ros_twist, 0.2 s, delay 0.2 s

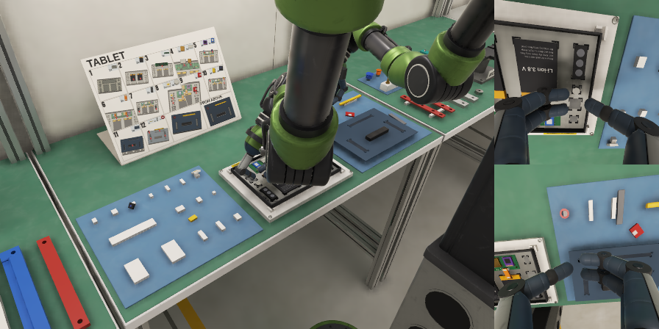R 504 -310 103, 0 0 -100, 0 -100 0, 8, tips 0 -13 129, 12 12 131, -12 12 131. L 416 20 41, -1 6 -100, 0 100 6, 20, tips 0 19 129, 12 -18 131, -12 -18 130. Base. Camera -180 516 722, 61 -47 -64, -60 -80 2

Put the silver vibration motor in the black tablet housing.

right_twist: {linear: {x: 0.000, y: 0.000, z: 0.000}, angular: {x: 0.00, y: 0.00, z: 0.00}}
right_gripper: {position: 0.008}
right_thumb: {thumb_x: 0.000, thumb_y: 0.000, thumb_z: 0.000}
right_index: {index_x: 0.000, index_y: 0.000, index_z: 0.000}
right_middle: {middle_x: 0.000, middle_y: 0.000, middle_z: 0.000}
left_twist: {linear: {x: 0.008, y: -0.003, z: -0.034}, angular: {x: -0.02, y: -0.03, z: 0.00}}
left_gripper: {position: 0.015}
left_thumb: {thumb_x: 0.000, thumb_y: 0.000, thumb_z: 0.000}
left_index: {index_x: 0.000, index_y: 0.005, index_z: -0.002}
left_middle: {middle_x: 0.000, middle_y: 0.000, middle_z: 0.000}
cmd_vel: {linear: {x: 0.000, y: 0.000}, angular: {z: 0.00}}
